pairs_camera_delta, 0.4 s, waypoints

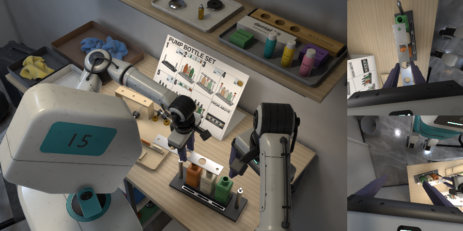R 184 181 850, 2 67 74, -54 -62 57, 128. L 46 128 1270, 8 57 82, -53 72 -46, 37. Base. Camera 1226, -1 -67 -74

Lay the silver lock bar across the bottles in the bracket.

R: position x=+0 y=+0 z=+0 rotation rx=+0.1 ry=-0.1 rz=+0.1 | L: position x=+72 y=+36 z=-34 rotation rx=+1.5 ry=+1.8 rz=-1.2 grip=-9 | base forward=+0 left=+0 turn_left=+0.0
